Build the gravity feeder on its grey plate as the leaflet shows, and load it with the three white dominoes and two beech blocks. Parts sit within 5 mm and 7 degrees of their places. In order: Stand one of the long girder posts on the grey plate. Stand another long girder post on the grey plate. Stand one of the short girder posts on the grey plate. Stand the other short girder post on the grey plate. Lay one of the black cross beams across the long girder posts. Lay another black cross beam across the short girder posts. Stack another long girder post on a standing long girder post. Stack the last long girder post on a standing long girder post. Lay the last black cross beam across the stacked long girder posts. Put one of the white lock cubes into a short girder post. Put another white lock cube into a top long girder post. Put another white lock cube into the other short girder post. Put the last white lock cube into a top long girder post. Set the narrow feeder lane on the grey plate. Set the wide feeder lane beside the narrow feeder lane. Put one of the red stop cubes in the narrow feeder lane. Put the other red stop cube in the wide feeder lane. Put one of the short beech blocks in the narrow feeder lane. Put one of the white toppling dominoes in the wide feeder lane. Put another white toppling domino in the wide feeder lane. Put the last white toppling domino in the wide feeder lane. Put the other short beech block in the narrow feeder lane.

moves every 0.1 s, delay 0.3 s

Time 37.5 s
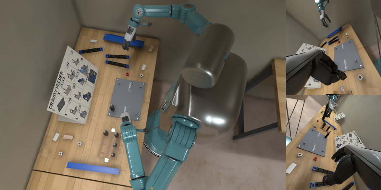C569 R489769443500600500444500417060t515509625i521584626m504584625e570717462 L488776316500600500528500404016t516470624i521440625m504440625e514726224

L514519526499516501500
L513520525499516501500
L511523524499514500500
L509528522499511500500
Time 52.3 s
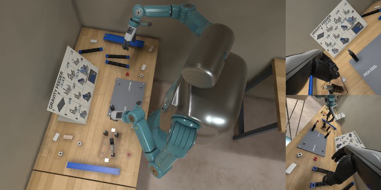C569 R489769443500600500444500417060t515509625i521584626m504584625e570717462 L475783324499600500599501484002t515462625i521446625m505445625e530759258

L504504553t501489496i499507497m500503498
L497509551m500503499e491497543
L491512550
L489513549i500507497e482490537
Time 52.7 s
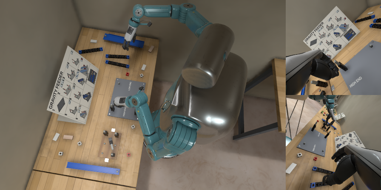C569 R489769443500600500444500417060t515509625i521584626m504584625e570717462 L479784346499600500599501484000t515458624i521448625m505448625e528763278

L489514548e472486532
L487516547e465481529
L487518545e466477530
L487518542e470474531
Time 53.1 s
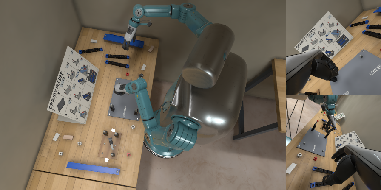C569 R489769443500600500444500417060t515509625i521584626m504584625e570717462 L477789367499600500599500484000t515457624i521449625m504449624e524760296

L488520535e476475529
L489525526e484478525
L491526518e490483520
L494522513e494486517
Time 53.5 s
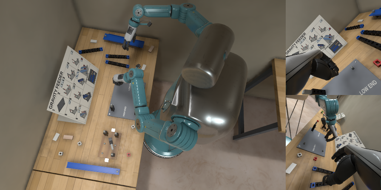C569 R489769443500600500444500417060t515509625i521584626m504584625e570717462 L473796387499600499599501484000t515457624i522449625m504449624e511751310

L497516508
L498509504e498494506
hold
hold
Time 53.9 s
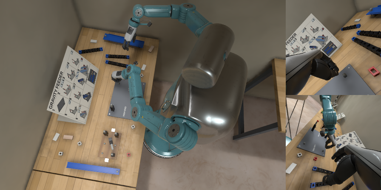C569 R489770443500600500444500417060t515509625i521584626m504584625e570717462 L469805396499600500599501484000t515457624i522449625m504449624e507743320

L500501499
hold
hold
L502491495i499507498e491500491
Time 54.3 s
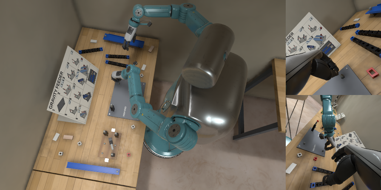C569 R489769443500600500444500417060t515509625i521584626m504584625e570717462 L469807397499600500599501484000t515457624i522449625m504449624e506741322

L504482489t501494498i499504498m500500499e482499481
L507472482t501504500i500496500m500494501e473495474
L511467476t500504501i500497500m500496501e469490470
L512470466499500499500t500510501i500492500m500491501
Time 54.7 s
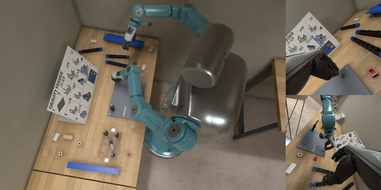C569 R489769443500600500444500417060t515509625i521584626m504584625e570717462 L469806396499600500599501484000t515457624i522449625m504449624e505742321

L512477458t500505501i500497500m500497500
L514482453t500508500i500492500m500493500e487503456
L517483451t500502500i500498500m500498500
L518484450t500507500i500493500m500493500
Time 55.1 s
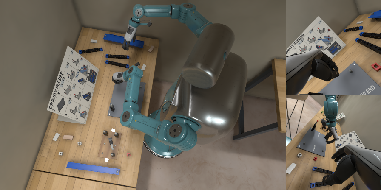C569 R489769443500600500444500417060t515509625i521584626m504584625e570717462 L473794386499600501599501484003t515462624i522444625m504444625e494739308

L516486449t500502500i500498500m500498500
L507490448t500507500i500493500m500494500e497495452
L499495448t500502500i500498500m500498500
L494498448t500507500i500493500m500493500
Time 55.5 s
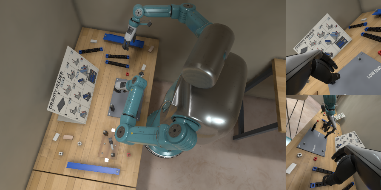C569 R489769443500600500444500417060t515509625i521584626m504584625e570717462 L479787366499600501599501484015t515468624i522438625m504438625e489741289

L493498447t501502500i499498500m500498500e503484446
L492498447t501505500i499495500m500495500
L491499448t500502500i500498500m500499500
L492501448t500504500i500497500m500497500
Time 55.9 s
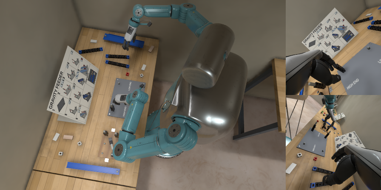C569 R489769443500600500444500417060t515509625i521584626m504584625e570717462 L479784344499600501599501484026t515473625i522433625m504432625e488738268

L492502447
L494501446t500503500i500497500m500497500e518464452
L495500446i500498500
L495500446t500502500i500498500m500498500
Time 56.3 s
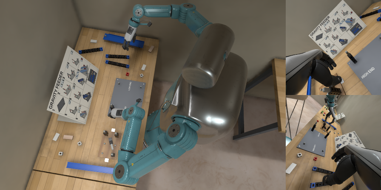C569 R489769443500600500444500417060t515509625i521584626m504584625e570717462 L474784322500600500599500484034t515478624i521428625m504429625e491729245

L495502448
L495506453
L494511458t500501500
L494515461
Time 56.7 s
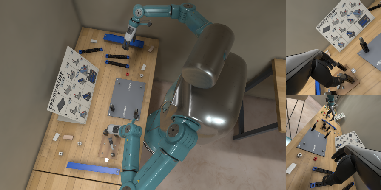C569 R489769443500600500444500417060t515509625i521584626m504584625e570717462 L471784300500600500599500484040t515480624i521426625m504426625e500713226

L494517463
L495516471
L497513479
L499509489
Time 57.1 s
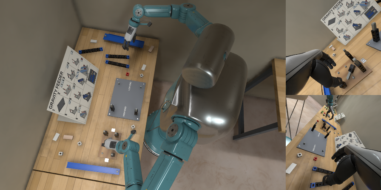C569 R489769443500600500444500417060t515509625i521584626m504584625e570717462 L468788282500600500599500484042t515481624i521425625m504425625e507701217

L500505497
hold
hold
hold
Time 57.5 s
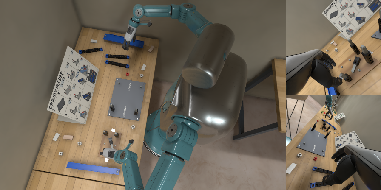C569 R489769443500600500444500417060t515509625i521584626m504584625e570717462 L466793272500600500599500484042t515482624i521425625m504425625e510698215

Lt500501500i500498500
Lt500507501i499491502m500508497
Lt500518501i497480501m500523480
Lt500525499i495478499m501529461
Lt500523498i495480497m502520456
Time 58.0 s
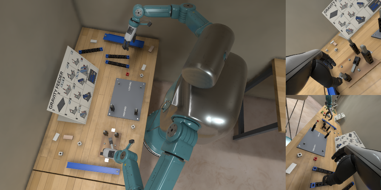C569 R489769443500600500444500417060t515509625i521584626m504584625e570717462 L466794272500600500599500484043t515482624i521424625m504425625e509699215

Lm501507473
hold
Lm500500496
hold
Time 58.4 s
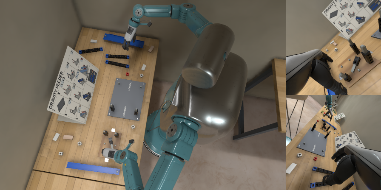C569 R489769443500600500444500417060t515509625i521584626m504584625e570717462 L466794272500600500599500484067t515509624i516397625m506456581e509699215

hold
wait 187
L499502499503500499500t500497501i500503501
L499503497507500499500t500492502i500508502
L498505495510500499500t500492502i500509502
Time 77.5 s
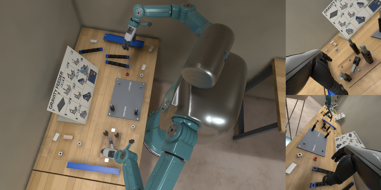C569 R489769443500600500444500417060t515509625i521584626m504584625e570717462 L466794272500600500599500484072t515512623i515395624m506456574e509699215

L499507495513500499500t500496501i500505501
L499508495515500498500t500496500i500505500
L499507495515500498500t500494500i500506500
L499507494515500498500t500490500i500509500
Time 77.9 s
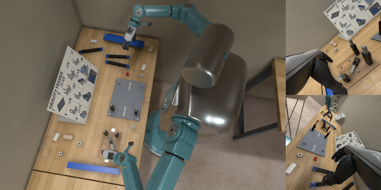C569 R489769443500600500444500417060t515509625i521584626m504584625e570717462 L466795272501600508599500484062t515506625i515402625m506456574e510697215

L499507494514500498500t500492500i500504500
L501505495509500499500t500498500i500503500
Lt500498500i500502500
Lt500500499
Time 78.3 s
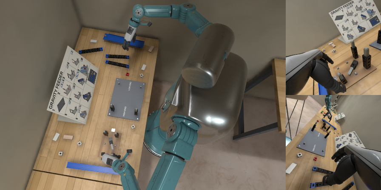C569 R489769443500600500444500417060t515509625i521584626m504584625e570717462 L465798270504596529599500484051t515498625i515410626m506456574e511696214

Lt500495500i500505500m500500498
Lt500499500i500500499m501500500
Lt500497500i500502500
Lt500501500i500498500m500500501e501501500
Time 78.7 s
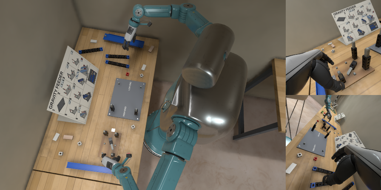C569 R489769443500600500444500417060t515509625i521584626m504584625e570717462 L466799269506593537599500484045t515494625i515413626m506456574e512697214

Le504503499
L500501500500500499500
hold
Le504504498
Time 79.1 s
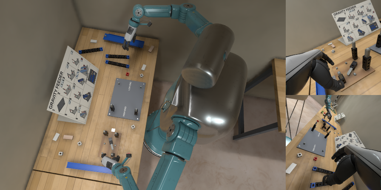C569 R489770443500600500444500417060t515509625i521584626m504584625e570717462 L465799270505593537599501484042t515492625i515415625m506456574e512697214

hold
hold
Le505503498
hold
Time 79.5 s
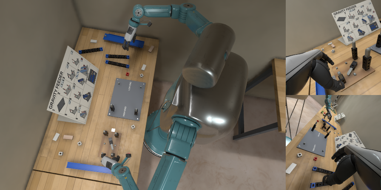C569 R489770443500600500444500417060t515509625i521584626m504584625e570716462 L465799270506593537599500484043t515493625i515414625m506456574e513698214

Le508505497
L499499501501500500500t500499500i500502500e511508497
L500503498506500499500t500497500i500505500
L499506496511500499500t500494500
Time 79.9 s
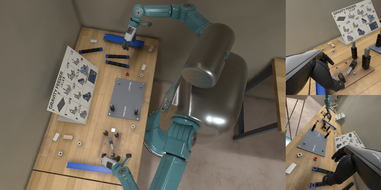C569 R489769443500600500444500417060t515509625i521584626m504584625e570716462 L465799270506593537599500484043t515493625i515414625m506456574e515699213

L500513496510499499500t500497500i500505500
L500518501507499500500t500495500i500505500
L500524506503500500500t500497500i500505500
L501526508t500497500i500505500
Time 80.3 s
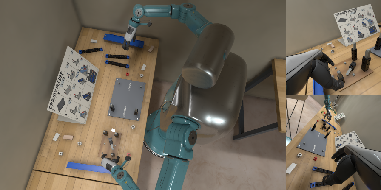C569 R489769443500600500444500417060t515509625i521584626m504584625e570717462 L465801269508589546599499484037t515489625i515418625m506456574e522705211

L501521506t500497500
L501515503t500496500
L501508501t500496500
L500504501t500497499i500505499
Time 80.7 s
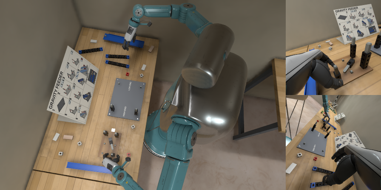C569 R489769443500600500444500417060t515509625i521584626m504584625e570717462 L466811271508587549599500484031t515486625i515424626m506456574e527718214

Lt500498500i500501500
Lt500499500i500499500
hold
hold
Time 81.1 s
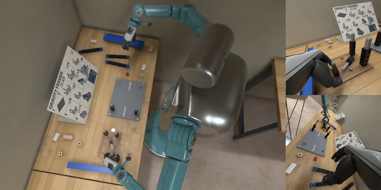C569 R489769443500600500444500417060t515509625i521584626m504584625e570717462 L466814272508587549599500484025t515481624i515428625m506456574e528722216

L500499499t500499500i500501500
L499499497501500500500t500495499i500504499
Lt500498500i500502500
Lt500496500i500504500
Lt500497500
Lt500496500i500504500
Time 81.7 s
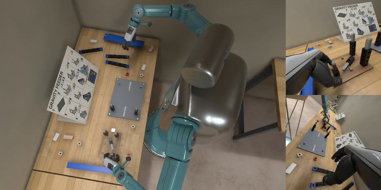C569 R489769443500600500444500417060t515509625i521584626m504584625e570717462 L466813271508587549599500485023t515479624i515427625m506456574e528722216

Lt500496500i500504500
Lt500496500i500504500
Lt500496500i500504500
Lt500496500i500504500
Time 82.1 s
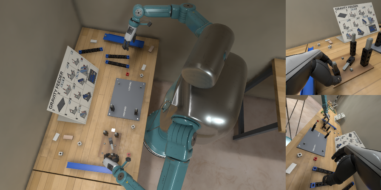C569 R489769443500600500444500417060t515509625i521584626m504584625e570717462 L466813271508586550599500485017t515475624i516431625m506456574e528722216

Lt500496500i500504500
Lt500496500i500504500
Lt500501500i499500500
Lt500497499i500504499
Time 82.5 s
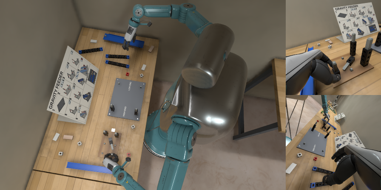C569 R489769443500600500444500417060t515509625i521584626m504584625e570717462 L466814271508586550599500485010t515471624i516435625m506456574e528722216

Lt500492498i501507498m500500497
Lt501489497i502510497
Lm500500497
Lt501490497i501510497m500500497
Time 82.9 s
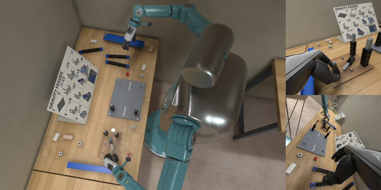C569 R489769443500600500444500417060t515509625i521584626m504584625e570717462 L466813271508586550599500485008t515470624i515437625m506456574e528722216

Lm500500497
Lm500500497
Lm500500497
L500498500
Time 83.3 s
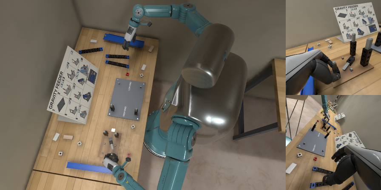C569 R489769443500600500444500417060t515509625i521584626m504584625e570717462 L466814271508586550599500485006t515468624i516438625m506456570e528722216

L501496500m500500497
L501494500
L500493500m500500497
L500489499
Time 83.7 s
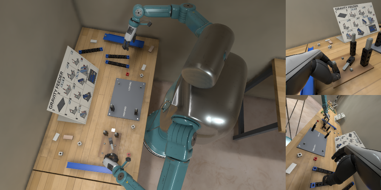C569 R489769443500600500444500417060t515509625i521584626m504584625e570717462 L466813271508586550599500485006t515468624i515438625m506456567e528722216

L500483499
L500483500
hold
L500498500
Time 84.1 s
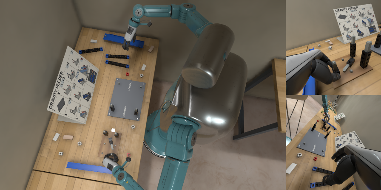C569 R489769443500600500444500417060t515509625i521584626m504584625e570717462 L466810271508586550599500485006t515468624i515438625m506456563e528719215

hold
hold
L501492501
L501483502
L501474503
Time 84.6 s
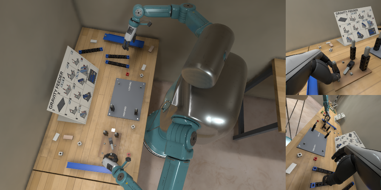C569 R489769443500600500444500417060t515509625i521584626m504584625e570717462 L466806271508586550599500485006t515468624i515438625m506456563e527714213

L500468504
L501471508
L503478514
L503482517e495488499
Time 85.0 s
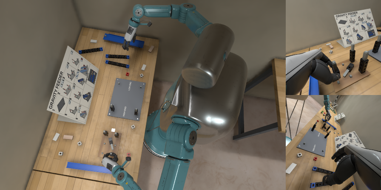C569 R489769443500600500444500417060t515509625i521584626m504584625e570717462 L466799271508586550599500485006t515468624i515438625m506456563e526708211

L503482521
L503480527
L504480534
L504483539e486503505
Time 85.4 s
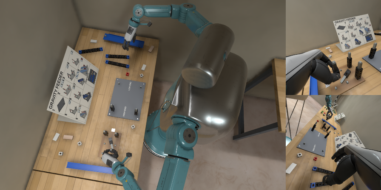C569 R489769443500600500444500417060t515509625i521584626m504584625e570717462 L467789276508586550599500485006t515468624i515438625m506456563e523699210

L504489535
L503495526
L503499519
R500500500 L502500518
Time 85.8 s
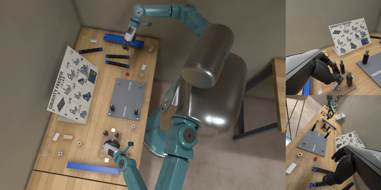C569 R489769443500600500444500417060t515509625i521584626m504584625e570717462 L469781290508586550599500485006t515468624i515438625m506456563e520699211

L503501519
L503501521
L504501531
L505501542
